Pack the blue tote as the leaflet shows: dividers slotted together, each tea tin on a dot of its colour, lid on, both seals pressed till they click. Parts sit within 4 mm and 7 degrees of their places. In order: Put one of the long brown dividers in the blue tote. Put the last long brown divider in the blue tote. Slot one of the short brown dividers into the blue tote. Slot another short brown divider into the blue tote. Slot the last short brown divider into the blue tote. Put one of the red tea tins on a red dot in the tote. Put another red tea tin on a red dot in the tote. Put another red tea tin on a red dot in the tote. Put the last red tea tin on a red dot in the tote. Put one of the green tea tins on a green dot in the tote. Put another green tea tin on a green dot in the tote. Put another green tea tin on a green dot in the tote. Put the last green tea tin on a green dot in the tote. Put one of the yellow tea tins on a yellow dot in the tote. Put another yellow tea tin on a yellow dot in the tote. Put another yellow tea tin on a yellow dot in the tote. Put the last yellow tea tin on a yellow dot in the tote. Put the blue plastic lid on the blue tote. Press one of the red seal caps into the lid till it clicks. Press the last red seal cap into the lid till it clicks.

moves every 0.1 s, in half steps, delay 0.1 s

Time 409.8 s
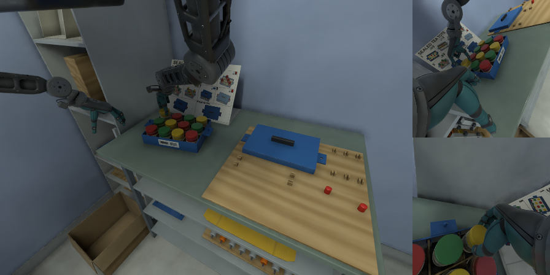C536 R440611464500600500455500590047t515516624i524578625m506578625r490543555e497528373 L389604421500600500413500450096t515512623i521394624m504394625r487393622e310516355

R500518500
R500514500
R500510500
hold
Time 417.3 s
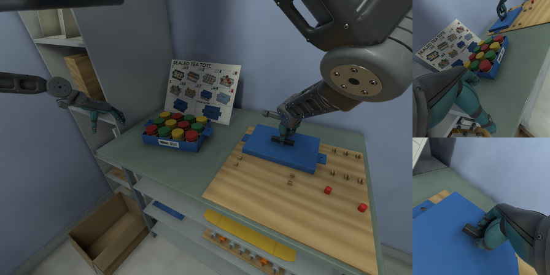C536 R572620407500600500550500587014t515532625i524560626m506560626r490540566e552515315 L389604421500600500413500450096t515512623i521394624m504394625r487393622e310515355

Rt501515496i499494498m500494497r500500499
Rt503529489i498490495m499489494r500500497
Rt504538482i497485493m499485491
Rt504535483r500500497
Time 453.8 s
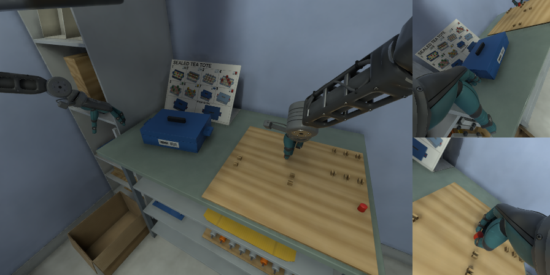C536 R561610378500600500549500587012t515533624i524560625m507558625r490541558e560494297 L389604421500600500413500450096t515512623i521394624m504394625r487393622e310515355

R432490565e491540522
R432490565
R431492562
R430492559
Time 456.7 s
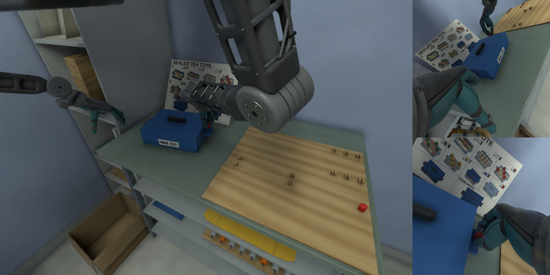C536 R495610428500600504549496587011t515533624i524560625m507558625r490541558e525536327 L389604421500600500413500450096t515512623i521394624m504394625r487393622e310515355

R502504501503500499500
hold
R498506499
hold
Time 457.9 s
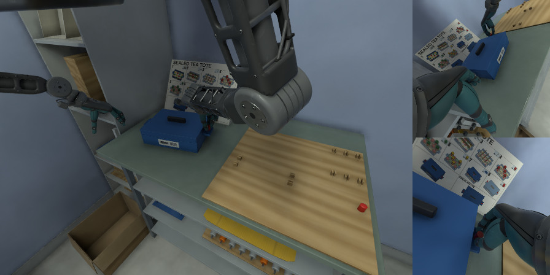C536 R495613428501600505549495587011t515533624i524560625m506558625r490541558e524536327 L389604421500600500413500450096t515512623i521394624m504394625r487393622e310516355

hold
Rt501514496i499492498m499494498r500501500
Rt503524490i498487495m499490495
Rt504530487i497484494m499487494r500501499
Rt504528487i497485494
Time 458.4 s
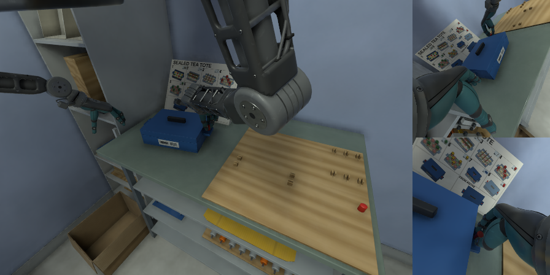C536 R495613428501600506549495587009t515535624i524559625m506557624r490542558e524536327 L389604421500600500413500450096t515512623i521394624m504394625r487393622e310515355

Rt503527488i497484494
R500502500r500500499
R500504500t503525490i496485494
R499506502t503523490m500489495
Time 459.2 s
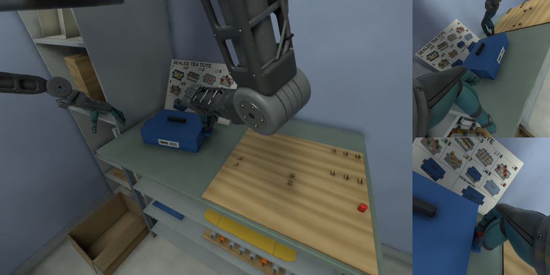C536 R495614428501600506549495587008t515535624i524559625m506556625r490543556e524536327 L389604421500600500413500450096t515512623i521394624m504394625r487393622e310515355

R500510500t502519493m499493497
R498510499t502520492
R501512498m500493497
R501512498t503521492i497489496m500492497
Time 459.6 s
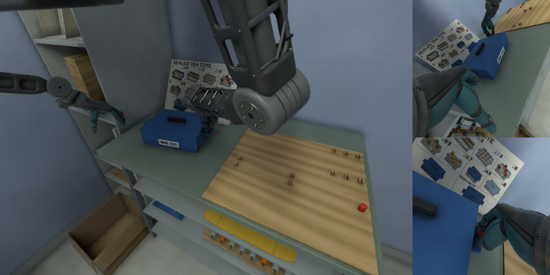C536 R495614428501600506549494587008t515534624i524558625m505556624r490544555e524536327 L389604421500600500413500450096t515512623i521394624m504394625r487393622e310515355

R501512498t503523491i497488495m500492496
R500512500t503524491m500491496
hold
Rt504525490
hold
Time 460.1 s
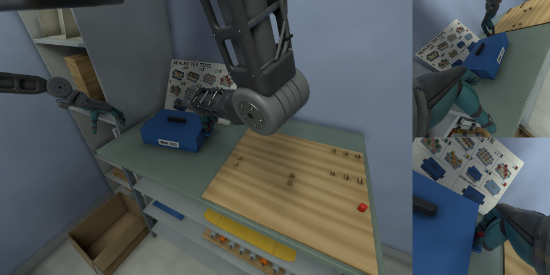C536 R495614428501600506549494587008t515534624i523558625m506556624r490544555e524536328 L389604421500600500413500450096t515512623i521394624m504394625r487393622e310515355

hold
R499508497
R499506497
R500504500
R500500500
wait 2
Rt503521493i498490497m500493497
R500500500t502516495i499492498m500495498
Rt502512496i499494498m500497498
R500498500t501509497i499495498m500498499
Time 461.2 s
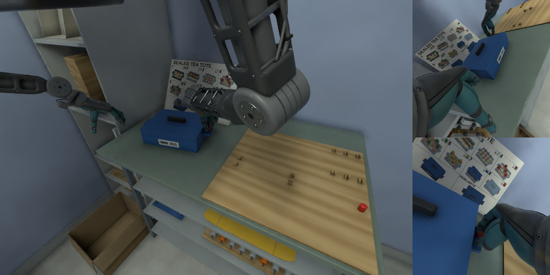C536 R496614428501600506549495587009t515534624i524559625m506557625r490544555e524536327 L389604421500600500413500450096t515512623i521394624m504394625r487393622e310515355

Rt501507498m500499500
Rt500506499i499496499r500499501
R499496502t500505499m500499500r500499502
R500494500i499497500r500499503
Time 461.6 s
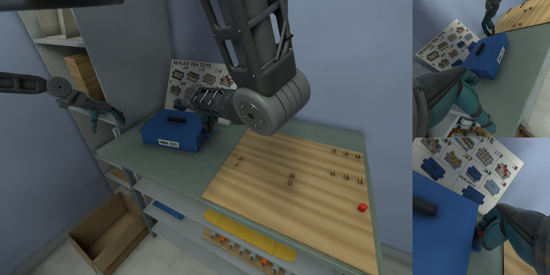C536 R496614428501600506549495587010t515533624i524559625m506557625r490543556e524536327 L389604421500600500413500450096t515512623i521394624m504394625r487393622e310515355

Rt501505499i499497499r500499503
R499496502t500504499
Rr500499502
Ri500497499
Rm500499499r500499502
hold
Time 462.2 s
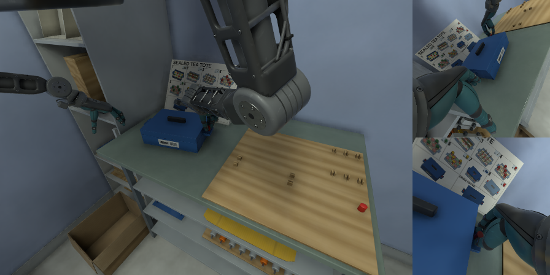C536 R496613428501600505549495587011t515533625i524560626m506558625r490541561e524536327 L389604421500600500413500450096t515512623i521394624m504394625r487393622e310515355

Rt500503499i499498499r500500501
R499498502t500501500i500499500m500499500r500500499
R499500502t500499500i500501500m500501500
Rt500497500i500503500m500503500r500500499
R500500500t500495500i500506500m500506500
Rt500493500i500507500m500510500r500500503
Rt500496500m500508500r500500504
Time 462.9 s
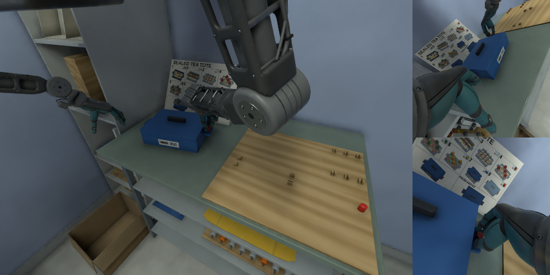C536 R495613428501600506549495587020t515528625i524564626m506562625r490541560e524536327 L389604421500600500413500450096t515512623i521394624m504394625r487393622e310515355

Rm500504500r500500504
Rt500501500r500500503
hold
R501502498
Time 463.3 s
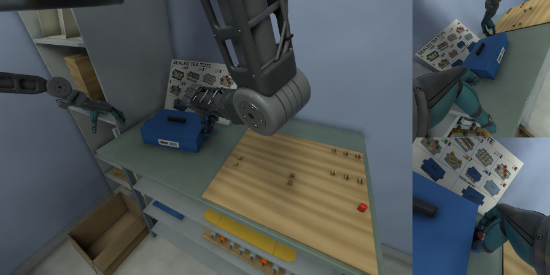C536 R495613428501600506549495587027t515526625i524568626m506568625r490541565e524536327 L389604421500600500413500450096t515512623i521394624m504394625r487393622e310515355

hold
hold
hold
R500486500
R500472500 L498502499
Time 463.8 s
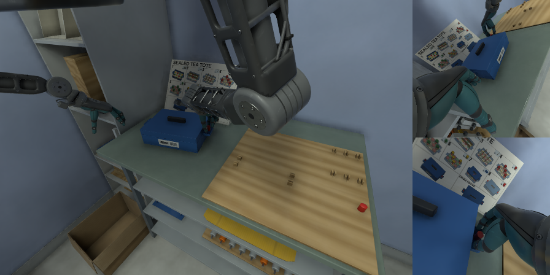C536 R496613428501600506549495587027t515526625i524568626m506568625r490541565e524536327 L389604421500600500413500450096t515512623i521394624m504394625r487393622e310515355

R500454500 L495502497
R504446497t500499500e525490495 L491502496
R524452483 L489502495500498500500
R548464466498498499500t500498500i499501500m500501500 L487502494
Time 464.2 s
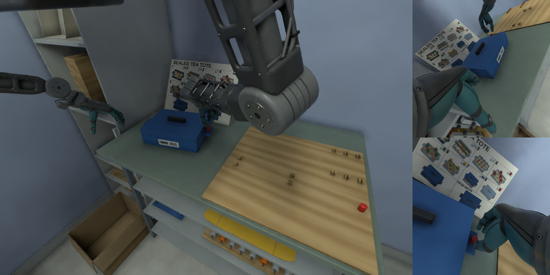C536 R496604427501600506549495587027t515526625i524568626m506568625r490541565e530534324 L387605421500600500413500450096t515512623i521394624m504394625r487393622e309515354

R566484448497496501500 L484504492
R576498442497496501500t500498500i500502500m500502500 L481504493
R581504440497498501500 L479504492500498500500
R582502443497498501500t500498500i500502500m500502500e562440457 L479504489
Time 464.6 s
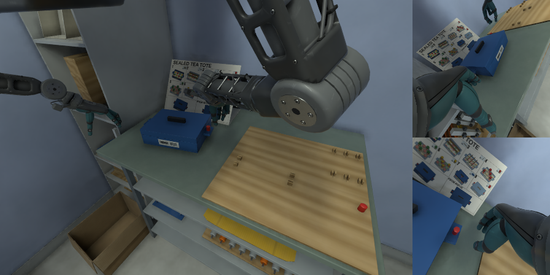C536 R511601416501600504547496588030t515524625i524569626m506569625r490541565e542525313 L384605419500600500414500449096t515512623i521394624m504394625r487393622e307512354

R580504442497496501500i500502500 L477506488500498500500
R582504443t500498500i500502500m500502500 L478504491
R579504443498498499500 L477506488500498500500
R579504443496496500500t500498500i500502500m500502500 L477506488
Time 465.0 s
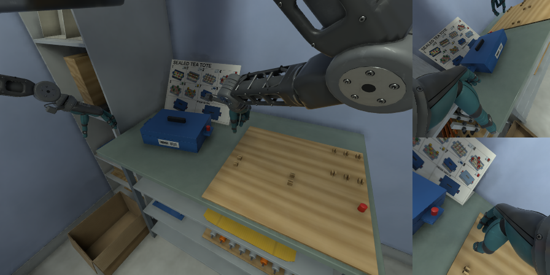C536 R528601404500600503545497589034t515522625i524571626m506571625r490541565e553511305 L379606417500600500415500448096t515512623i521394624m504394625r487393622e304508354

R582502443 L477506488
R583502441498498499500t500498500i500502500m500502500e539424484 L480504490500498500500
R580504442498496499500 L480504490
R579504441497496501500t501498500i500502500m500502500 L480504490
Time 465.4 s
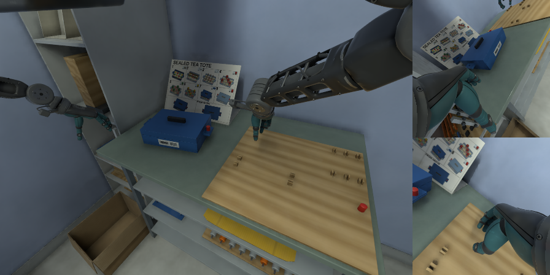C536 R546602391500600501543499590038t514520625i524573626m506573626r490541565e562495302 L374607414501600500415501447096t515512623i521394624m504394625r487393622e302504354

R576508437 L481502493500498500500
R572510431500498500500t500498500i500502500m500502500 L484502492
R571512428500496500500 L487502494
R570512430498496499500t500498500i500502500m500502500 L491502496
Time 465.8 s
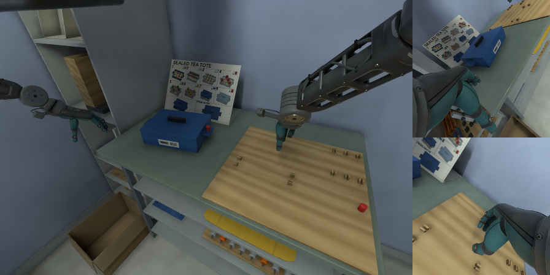C536 R562603377500600500541500591042t515518625i524576626m506575626r490541565e565483299 L370608413501600500416501446096t515512623i521394624m504394625r487393622e300501354

R571512433 L495502497
R570512430500498500500t500498500m500502500e491490469 L496502498
R569512429502496501500
R570512427500496500500t500498500i500502500 L498500499
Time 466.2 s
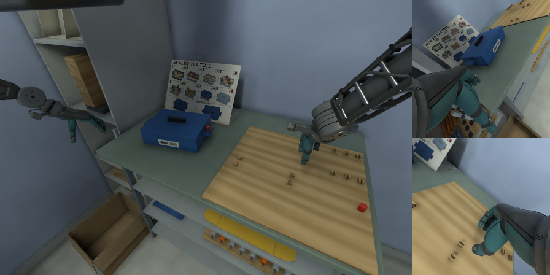C536 R577606363500600500538500592046t515517625i524577626m506577626r490541565e562482292 L369608412501600500416500446096t515512623i521394624m504394625r487393622e300501354

R571512428m500501500
R572512431501498498500t500498500m500501500
R572510431501498498500
R569512429498496499500t500498500i500501500m500502500e442562473
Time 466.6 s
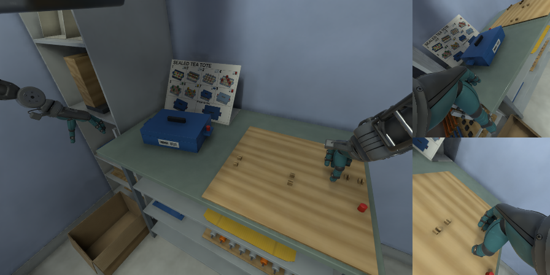C536 R592608347500600500537500593049t515515625i524579626m506579626r490541566e548494277 L369608412500600500416500446096t515512623i521394624m504394625r487393622e299501355

R566510435
R559514440500498500500
R543528459
R524542478
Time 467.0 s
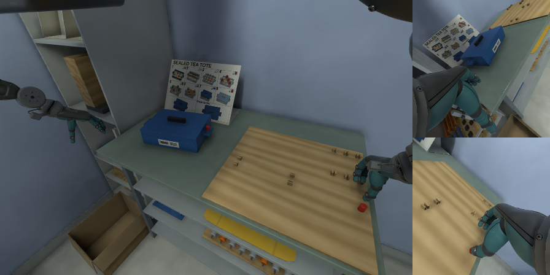C536 R606611333500600500535500594052t515513625i524579626m506580626r490541565e542505278 L369608412500600500416500446096t515512623i521394624m504394625r487393622e299501354

R508540493
R501532498
R500516500
R500506500
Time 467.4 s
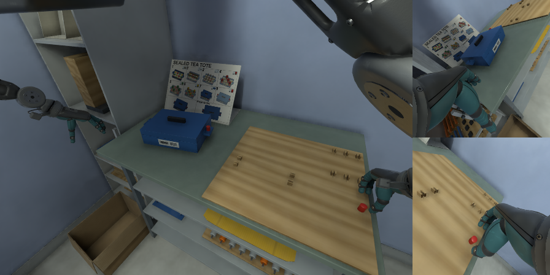C536 R607619332500600500535500594052t515513625i524579626m506580626r490541566e541511283 L369608412500600500416500446096t515512623i521394624m504394625r487393622e299501354

hold
hold
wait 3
R499498502
hold
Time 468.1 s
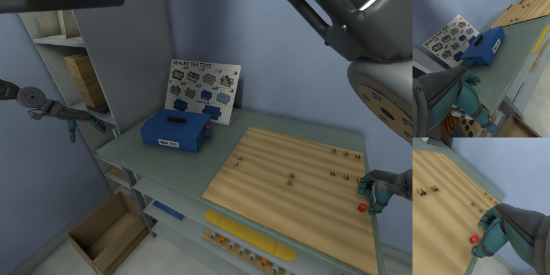C536 R607619332500600499535501594052t515513625i524579626m506580626r490541565e541511283 L369608412500600500416500446096t515512623i521394624m504394625r487393622e299501355

hold
hold
R501508498t500504499i500498499m500498499
R501516498r500500499
R498522499t500505500i500495500m500495500r500500501
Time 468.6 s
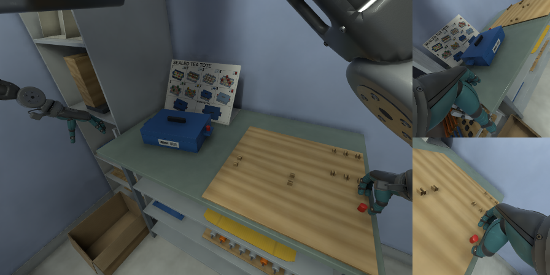C536 R608620332500600499535501594049t515515624i524578625m506579625r490541565e541511284 L369608412500600500416500446096t515512623i521394624m504394625r487393622e299501355

R500522500t500504500i500496500m500490500
R500520500i500496500m500496500
R500516500t500504500i500495500m500495500
R500512500m500496500
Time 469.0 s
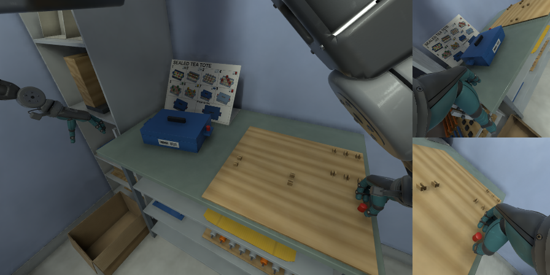C536 R607625332500600500535500594037t515520624i524573625m506572625r490541566e540516288 L369608412500600500416500446096t515512623i521394624m504394625r487393622e299501354

R500508500t500504500i500496500
Rt500504500i500496500m500496500
Rt500504500
Rt500502500i500499500r500500499
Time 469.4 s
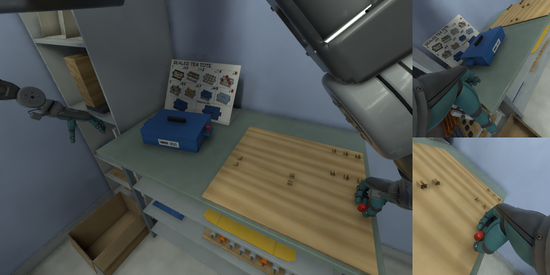C536 R607626331500600499535501594028t515525624i524568625m506567625r490541566e540517289 L369608412500600500416500446096t515512623i521394624m504394625r487393622e299501354

Rt500502500i500499500m500498500r500500498
Rt500502500m500499500r500499500
Rt500504500i500496500m500496500
Rt500505500i500496500m500495500r500500501
Rt500505500i500496500
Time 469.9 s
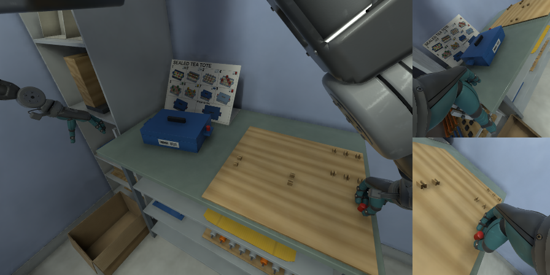C536 R607626332500600499535501594020t515529624i524564625m506563625r490540566e540517289 L369608412500600500416500446096t515512623i521394624m504394625r487393622e299501355

Rt500504500i500496500m500495500
Rt500504500i500496500
Rt499500500i500499500m501500500
Rt500505498i499499499m500499499r500500499
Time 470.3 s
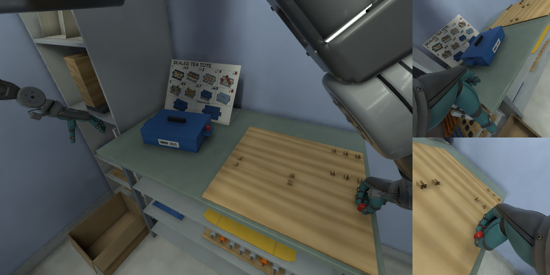C536 R607626332500600499535501594013t515532625i524561625m506559625r490540566e540517289 L369608412500600500416500446096t515512623i521394624m504394625r487393622e299501355

Rt500507498i499498499m500498499r500500497
Rt501507498
Ri500497500m500496499r500500497
Ri500496499r500500497
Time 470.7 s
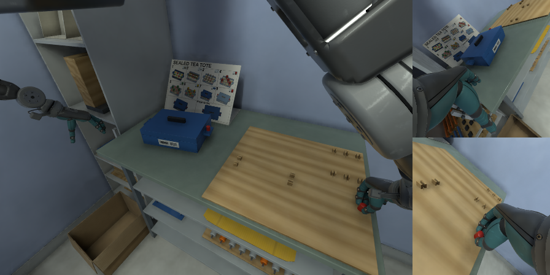C536 R607626331500600499535501594012t515534624i524562625m506559625r490540563e540517289 L369608412500600500416500446096t515512623i521394624m504394625r487393622e299501355

hold
R500498500r500500497
R500486500
R500470500
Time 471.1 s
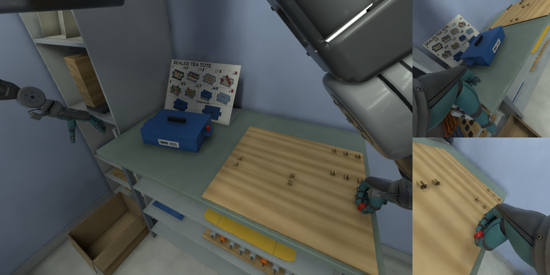C536 R607625332500600499535501594011t515534624i524561625m506559625r490541560e540516288 L369608412500600500416500446096t515512623i521394624m504394625r487393622e299501354

R500454500r500501498
R493446505
R470456525500498500500
R442472545e502460465
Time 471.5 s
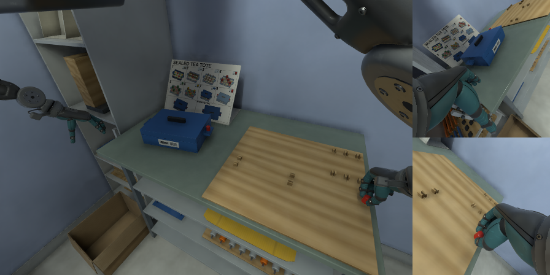C536 R606616332500600499535501594011t515534624i524561625m506559625r490541558e541509281 L369608412501600500416500446096t515512623i521394624m504394625r487393622e299501355

R426482555502496501500
R425484557
R427486557
R426486559500498500500
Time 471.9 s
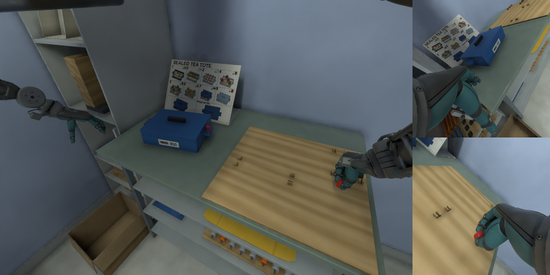C536 R589611346500600500533500594011t515534624i524561625m506559625r490541558e546496276 L369608412500600500416500446096t515512623i521394624m504394625r487393622e300501355

R425486561502496501500
R425484561501496503500
R424484558501496503500
R427484557500496500500
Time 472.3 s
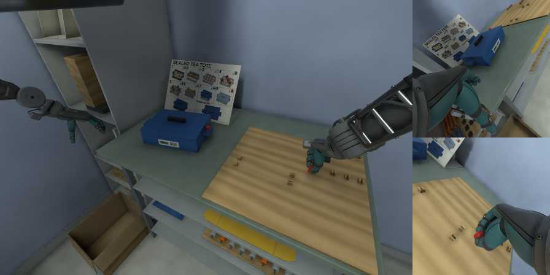C536 R573608359500600500530500595011t515534624i524561625m506559625r490541558e560483289 L369608412500600500416500446096t515512623i521394624m504394625r487393622e300501354

R426486555
R430486557500498500500
R427488557499496502500
R424488558
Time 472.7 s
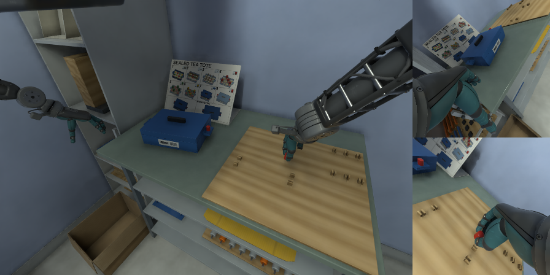C536 R557605370500600500528500596011t515534624i524560625m506558625r490541558e565482298 L369608412500600500416500446096t515512623i521394624m504394625r487393622e300501354

R423486560500496500500
R423486560
R424486558500498500500
R424486558500496500500
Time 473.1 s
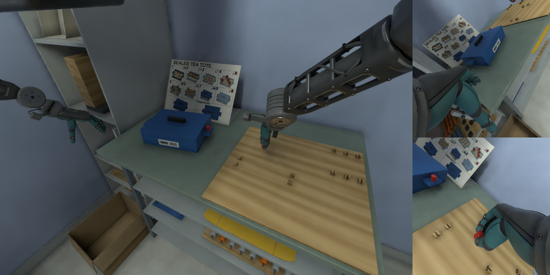C536 R541602383500600500527500596011t515534624i524560625m506558625r490541558e563491300 L369608412500600500416500446096t515512623i521394624m504394625r487393622e300501354

R424486558
R426486559
R426486559502498501500
R425488557502496501500e471558530
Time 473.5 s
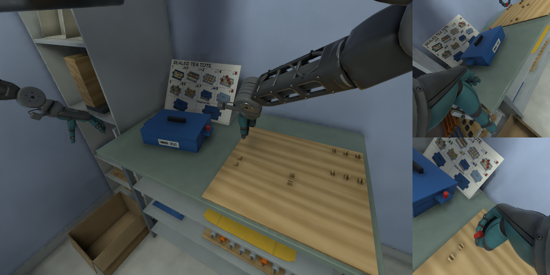C536 R525599396500600500525500597011t515534624i524560625m506558625r490541558e558504304 L369608412500600500416500446096t515512623i521394624m504394625r487393622e300501354

R421492552500496500500
R420496549
R417498546500498500500
R417496546500496500500
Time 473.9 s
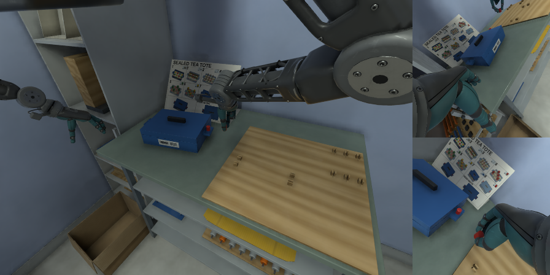C536 R507598406500600500523500597011t515534624i524560625m506558625r490541558e549517311 L369608412500600500416500446096t515512623i521394624m504394625r487393622e300501354

R417498546
R416498548500498500500e448552546
R416498548502498501500
R418498549502496501500
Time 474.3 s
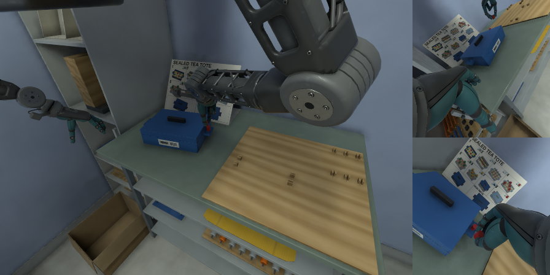C536 R489598417500600500521500598011t515534624i524560625m506558625r490541558e537529320 L369608412500600500416500446096t515512623i521394624m504394625r487393622e300501354

R415500545
R417498546500498500500
R416498543500498500500e439526555
R418498544500496500500
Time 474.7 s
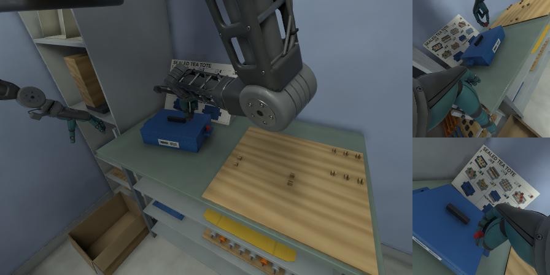C536 R471598426500600500519500598011t515534624i524560625m506558625r490541558e524536331 L369608412500600500416500446096t515512623i521394624m504394625r487393622e300501354

R418498544
R417498546500498500500
R417498546500498500500
R417496546500496500500
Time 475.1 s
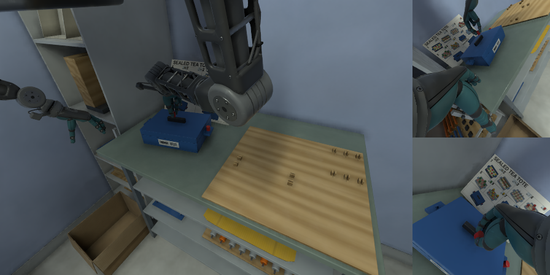C536 R453597436500600499517500599011t515534624i524560625m506558625r490541558e509539343 L369608412500600500416500446096t515512623i521394624m504394625r487393622e300501354

R416496543e435498555
R416498543502498501500t502505499m500497498r500501499
R418498544502498501500
R416500543500496500500e437478560
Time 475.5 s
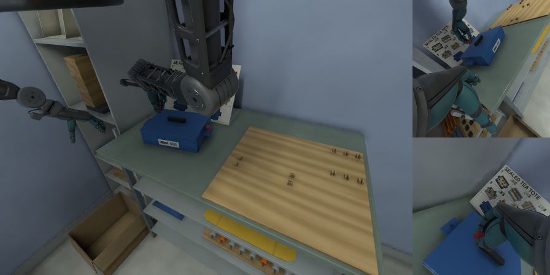C536 R436597446500600500515500599011t516534624i524560625m506558624r490542557e494538354 L369608412500600500416500446096t515512623i521394624m504394625r487393622e300501354

R424510540e451468572
R440524535500498500500e462464568
R466542519e477470551
R487552507e490476538
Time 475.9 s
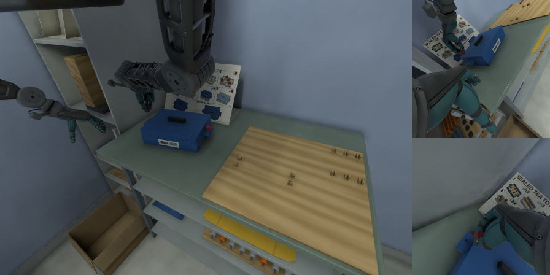C536 R422602453501600500513500599011t517534624i524560625m506558624r490542557e485531368 L369608412500600500416500446096t515512623i521394624m504394625r487393622e300501354

R502548501t499506498
R502532501e495492511
R498516499
hold
